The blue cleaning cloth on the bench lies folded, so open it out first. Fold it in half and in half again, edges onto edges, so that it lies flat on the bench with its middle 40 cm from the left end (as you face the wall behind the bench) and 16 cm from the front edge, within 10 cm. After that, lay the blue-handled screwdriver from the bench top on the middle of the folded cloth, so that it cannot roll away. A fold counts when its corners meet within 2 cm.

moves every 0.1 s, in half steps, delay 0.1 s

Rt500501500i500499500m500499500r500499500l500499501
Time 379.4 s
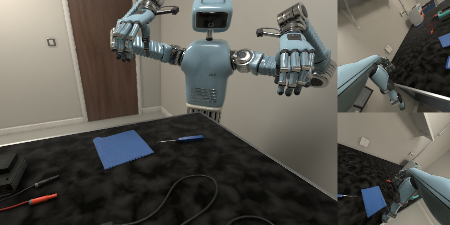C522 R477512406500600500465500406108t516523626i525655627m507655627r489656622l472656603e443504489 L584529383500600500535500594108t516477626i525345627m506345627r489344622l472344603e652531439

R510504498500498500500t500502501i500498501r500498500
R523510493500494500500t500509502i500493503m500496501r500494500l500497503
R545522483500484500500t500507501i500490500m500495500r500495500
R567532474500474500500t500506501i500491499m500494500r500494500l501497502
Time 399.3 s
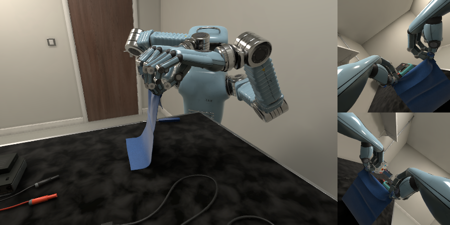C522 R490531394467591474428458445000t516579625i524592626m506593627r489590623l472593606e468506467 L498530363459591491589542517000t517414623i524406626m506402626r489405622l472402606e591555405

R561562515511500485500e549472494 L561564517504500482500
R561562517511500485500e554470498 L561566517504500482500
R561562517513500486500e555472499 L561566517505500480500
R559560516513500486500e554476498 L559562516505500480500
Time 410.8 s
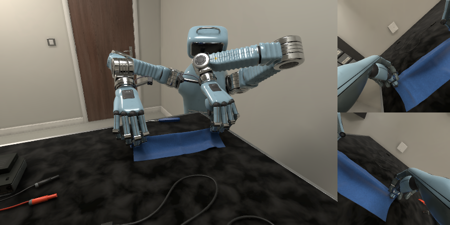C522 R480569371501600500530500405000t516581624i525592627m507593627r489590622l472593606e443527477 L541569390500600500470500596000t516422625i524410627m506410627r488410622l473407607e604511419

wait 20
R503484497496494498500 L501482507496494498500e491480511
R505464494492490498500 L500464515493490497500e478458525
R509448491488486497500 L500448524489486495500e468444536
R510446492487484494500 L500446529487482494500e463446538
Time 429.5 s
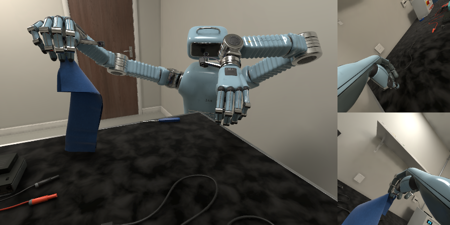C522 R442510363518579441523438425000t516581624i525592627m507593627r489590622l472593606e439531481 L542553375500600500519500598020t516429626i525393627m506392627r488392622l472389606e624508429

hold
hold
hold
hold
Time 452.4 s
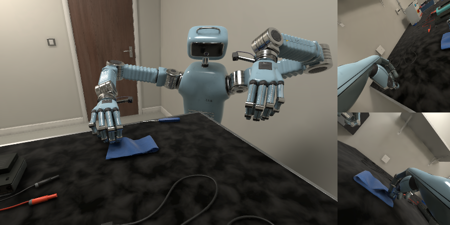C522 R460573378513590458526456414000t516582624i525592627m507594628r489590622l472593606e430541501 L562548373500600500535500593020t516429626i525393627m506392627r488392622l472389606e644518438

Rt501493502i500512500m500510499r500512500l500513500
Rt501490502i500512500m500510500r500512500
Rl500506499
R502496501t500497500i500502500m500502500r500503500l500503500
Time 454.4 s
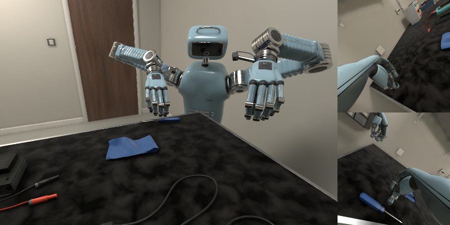C522 R498566419502600493515493401035t516563627i525614628m507615627r489615622l473617607e435519512 L562548373500600500536500593020t516429626i525393627m506392627r488392622l472389606e644518438

R524500524
R508500510504500500500
hold
hold
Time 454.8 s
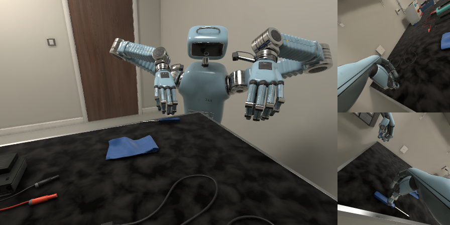C522 R503566426500600500514500401040t516561627i525617628m507617628r489618622l473620607e437516510 L562548373500600500535500593020t516429626i525393627m506392627r488392622l472389606e644518438

R502512501502500501500
R501526503506500501500
R501536503508500502500
R498538504508500502500
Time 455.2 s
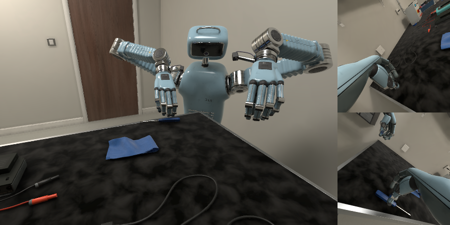C522 R503569426500600502514502401040t516561627i525617628m507617628r489618622l473620607e437516509 L562548373500600500536500593020t516429626i525393627m506392627r488392622l472389606e644518438

R498536504508500502500
R500530504506500501500
R501516503
hold
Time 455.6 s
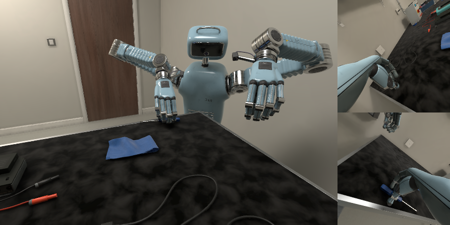C522 R503577427499600508514508401040t516561627i525617627m507617628r489618622l473620607e437517506 L562548373500600500535500593020t516429626i525393627m506392627r488392622l472389606e644518438

hold
Rt500504499i500495500m500495499r500495500l500496500
Rm500495500
Rt500504499m500495500r500495500l500496500
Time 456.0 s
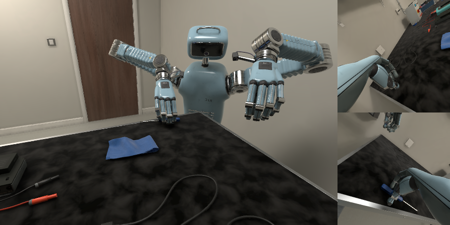C522 R503577427499600507514507401036t516563627i525616627m507615627r489616622l473619606e437517506 L562548373500600500535500593020t516429626i525393627m506392627r488392622l472389606e644518438

Rt500505499i500495500m500495500r500495500l500495500
Rt500505501i500495500m500495500r500495500
Rt500505500i500495501m500495500r500495500l500495500
Rt500504500i500495501m500495500r500495500l500495500
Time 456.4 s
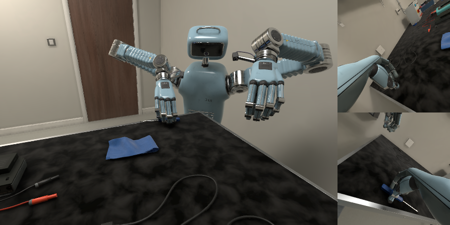C522 R503577427499600508514508401024t516569627i525611627m507609627r489609622l472613606e437517506 L562548373500600500535500593020t516429626i525393627m506392627r488392622l472389606e644518438

Rt500504499i500495500m500495500r500495500l500495500
Ri500495500m500495500r500495500l500495500
Rt500502500i500495500m500499500r500495500l500495500
R500502500502500501500t500497501i500495500r500495500l500495500
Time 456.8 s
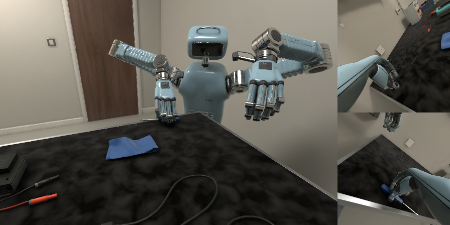C522 R503577427499600508514508401016t516573626i525606627m507604627r489603622l472607606e437517506 L562548373500600500535500593020t516429626i525393627m506392627r488392622l472389606e644518438

Rt500498500i500499500m500499500
Rt500503498i499497499m500497499
Rt501509498i499496499m500496499r499500500
R499500502t501510498i499495499
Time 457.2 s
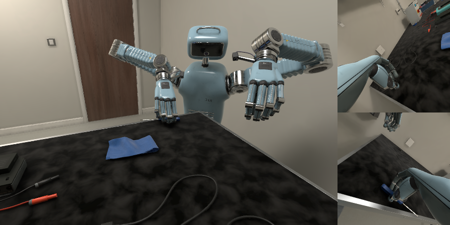C522 R503577427499600508514508401015t516572627i525604627m507603627r489600622l472603606e437517505 L562548373500600500536500593020t516429626i525393627m506392627r488392622l472389606e644518438

R499492502i499492499m499494499r500498499l500497500
R499480502t501511495m499493499l500496500
R500464500i499492499
R502454501r500499500
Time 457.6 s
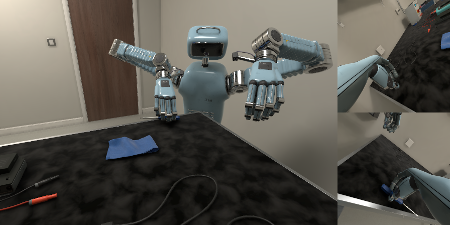C522 R503574427499600509514509401010t516575626i524601627m506601627r489599622l472600607e437517506 L562548373500600500536500593020t516429626i525393627m506392627r488392622l472389606e644518438

R502460501i499493499m500493498r500499500l500498500
R500472500
R500486500
hold
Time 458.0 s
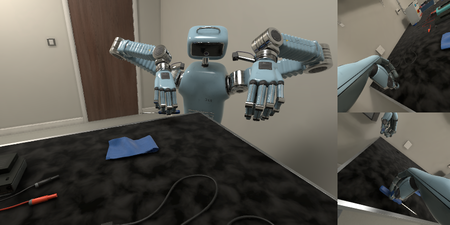C522 R503567427499600509514509401007t516577625i524600628m506601628r489598622l472598607e438515507 L562548373500600500536500593020t516429626i525393627m506392627r488392622l472389606e644518438

hold
hold
R491500485498498499500e502498501
R483500466498496499500
R470498440498494499500
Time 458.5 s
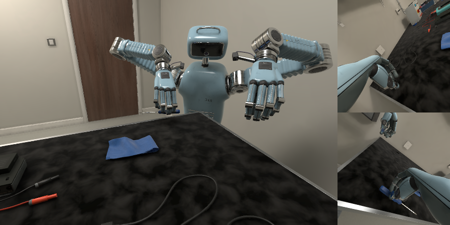C522 R503567426499600508514508401007t516577625i524600628m506601628r489598622l472597607e438515508 L562548373500600500535500593020t516429626i525393627m506392627r488392622l472389606e644518438

R460498420496492498500
R452496408494492499500
R452496403494492499500e506508459
R452496403494492499500e507508455
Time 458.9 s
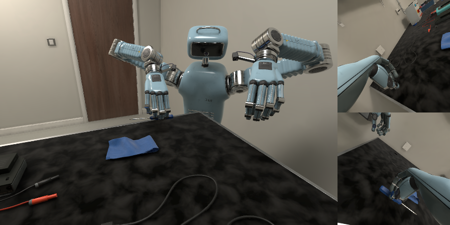C522 R495566409499600506520506402007t516577625i524600628m506601628r489598622l472597607e438517502 L562548373500600499535500593020t516429626i525393627m506392627r488392622l472389606e644518438

R450496402492490498500t502506498m500493496e507516451
R450496402492490498500e510518445
R454498408494492499500
R469508433494496499500
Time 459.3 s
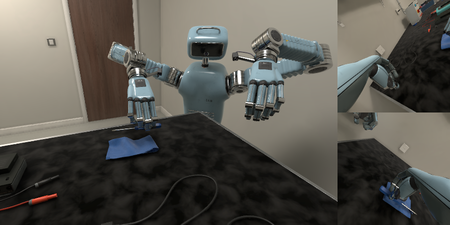C522 R484566388500600503527503404008t516576625i524600628m507601628r489597622l472597607e440520490 L562548373500600499535501594020t516429626i525393627m506392627r488392622l472389606e644518438

R483522461496498500500
R496530485
R503534497
R507534503
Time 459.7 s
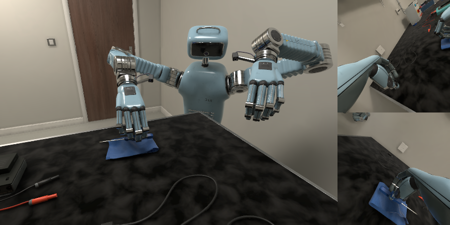C522 R480570377501600500530500405008t516576625i524600628m507601628r489597622l472597607e441524483 L562548373500600500535500593020t516429626i525393627m506392627r488392622l472389606e644518438

R505530503
R504516502
hold
hold
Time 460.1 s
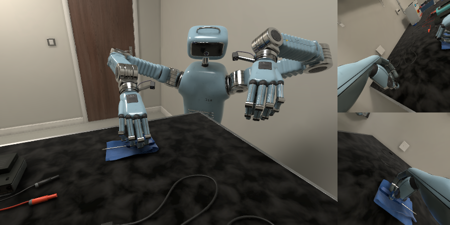C522 R481575378501600499530499404008t516576625i524600627m507601628r489597622l472597607e441525483 L562548373500600499536500593020t516429626i525393627m506392627r488392622l472389606e644518438

R501508503t501505499i500496499m499495498r500499500
Rt500502499i500499499m500498499r500499500
Rt500499500i500501500m500501500r500501500l500501500
Rt500497500i500503500m500503500r500504500l500504500
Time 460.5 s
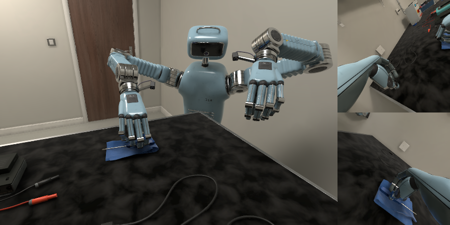C522 R481575378501600499530499405008t516576626i524600627m506601628r489597622l472597607e441525483 L562548373500600500536500593020t516429626i525393627m506392627r488392622l472389606e644518438

Rt500496502i500505500m500506500r500506500l500506500
Rt500489501i500512500m500513499r500515500l500514501
Rt501489499i500513500l501513500
Rt501495498i500509500m500505499r500508500l500511499
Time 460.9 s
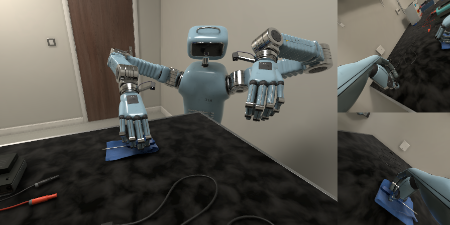C522 R481576378500600500530500405020t516571627i524606627m507608628r488605622l472605607e441526483 L562548373500600500535500593020t516429626i525393627m506392627r488392622l472389606e644518438

Rt500499500i500502500
R500498500t500502501i500498500m500498500
R500496500t499498500l500501500
R500484500t500503497
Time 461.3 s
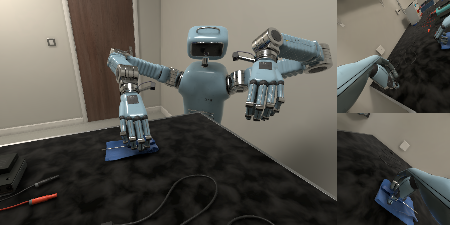C522 R481576378500600500530500405033t516564629i524614627m507613627r488613622l472615606e441526483 L562548373500600500535500593020t516429626i525393627m506392627r488392622l472389606e644518438

R499468502t500502499e504486506
R497450505t500502499e505480509
R494438513t500499500i500501500m500501500r500501501l500501500e502480514
R482438534500508500500e495476535
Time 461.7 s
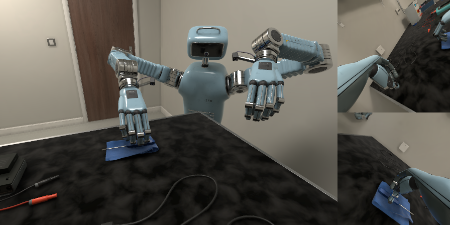C522 R481568378500600500530500405030t516566626i524613627m507612627r488613622l472616606e441522485 L562548373500600500536500593020t516429626i525393627m506392627r488392622l472389606e644518438

R470448555500516500500t500497500i500502500m500502500r500502500l500502500
R462456573500520500500
R458460582500522500500t500497500i500502500m500503500r500503500l500502500
R457462584502522501500
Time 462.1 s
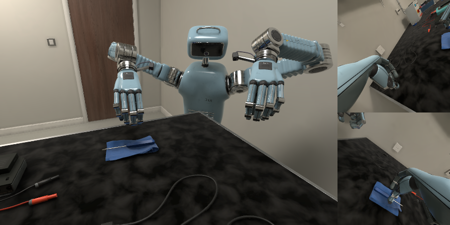C522 R475558389500600499520499402032t516565627i524614627m507614627r488615622l472618606e439519495 L562548373500600500536500593020t516429626i525393627m506392627r488392622l472389606e644518438

R455462583503522499500t500496500i500502500m500503500r500503500l500503500
R456462581503522499500
R461466575502520501500
R471474557502514501500
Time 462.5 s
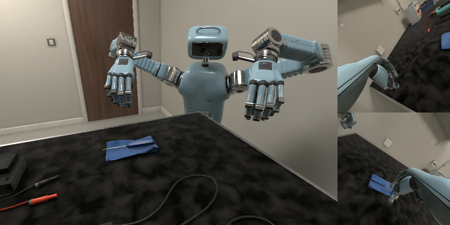C522 R465550407501600499503499400037t516564627i524616627m507617627r488618622l472620606e435520513 L562548373500600500536500593020t516429626i525393627m506392627r488392622l472389606e644518438

R481484536502508501500t500498500
R491492516
R497498505
hold
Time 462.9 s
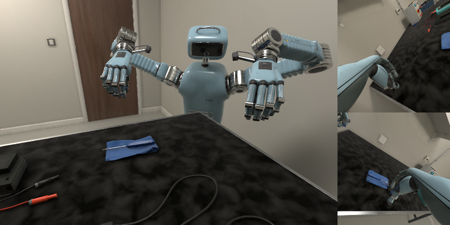C522 R461546415500600500496500400038t516563627i524616627m507617627r488618622l472621606e434521521 L562548373500600500536500593020t516429626i525393627m506392627r488392622l472389606e644518438

hold
R505504489
R514512475500496500500t500501500r500498500l501498500
R524526454500488500500t499500500i500499500m500498500
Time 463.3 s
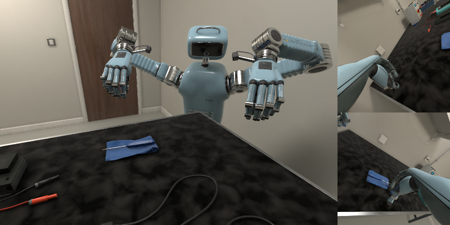C522 R462546414500600500496500400038t516562627i524616627m507617627r488618622l472621606e434521520 L562548373500600500535500593020t516429626i525393627m506392627r488392622l472389606e644518438

R531536437500482500500t500501500i501500500m500500501r500497500l500497500e508486449
R537540429500480500500t500503500i500498500m500499500l500498500
R541540424498480499500i500496500m500496500r500497500l500497500
R540542422498480499500i500498500m500498500l500498500
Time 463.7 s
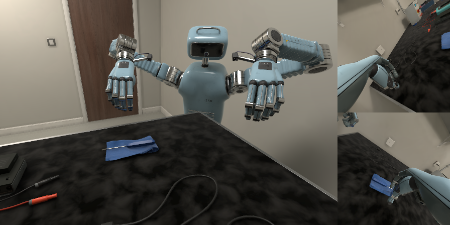C522 R469554400500600501510501400035t516564627i525615627m507616627r488615622l472618606e436519509 L562548373500600499535500593020t516429626i525393627m506392627r488392622l472389606e644518438

R538542423498480499500t500502499i500496500m500496500r500497500l500497500
R539540425498478499500t500501500i500499500m499500500
R536538431498480499500t500505500i500496500m500498500l500499500
R528528449497486501500t500502500i500499500
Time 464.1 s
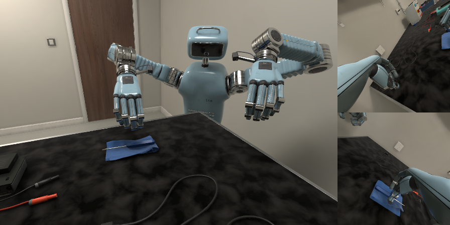C522 R477563383500600501526501403030t516566627i525612627m506613627r488612622l472615606e439520491 L562548373500600499535501594020t516429626i525393627m506392627r488392622l472389606e644518438

R517516468t500500499m500498500
R507506485498498499500
Rt500499500m500499500
R500500500498500499500
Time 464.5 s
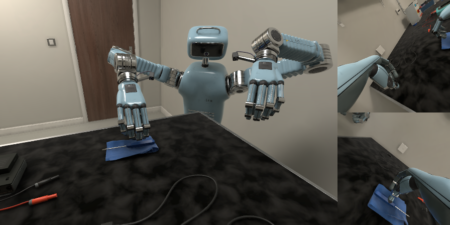C522 R480567377500600501530501405027t516568626i525611627m506611627r488612622l472615606e442523483 L562548373500600499536500593020t516429626i525393627m506392627r488392622l472389606e644518438

Re503490503
hold
R501498503
R499502502
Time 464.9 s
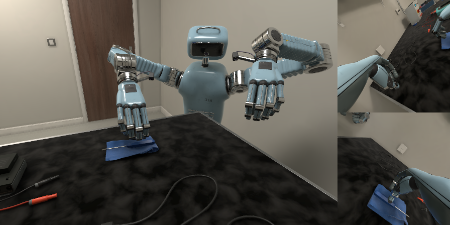C522 R480567377500600500530500405027t516567626i525611627m506611627r488612622l472615606e442522483 L562548373500600500536500593020t516429626i525393627m506392627r488392622l472389606e644518438

R499510502
R502520501
R500528500
R500532500
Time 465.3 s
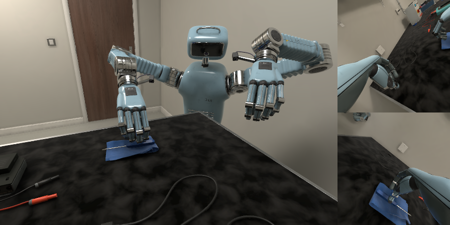C522 R480571377500600500530500405027t516567626i525611627m506611627r488612622l472615606e442523483 L562548373500600500536500593020t516429626i525393627m506392627r488392622l472389606e644518438

R499530502
R501524503
R501514503
R500504500
